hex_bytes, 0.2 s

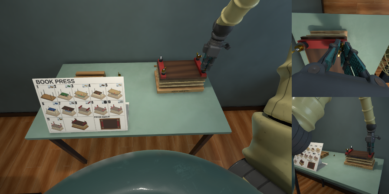R 348 532 648, -1 100 0, -24 0 -97, 14. Head -14 52. Camera 722, 0 79 62, 100 0 0

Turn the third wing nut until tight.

7FE800800817804D0EFFF800800
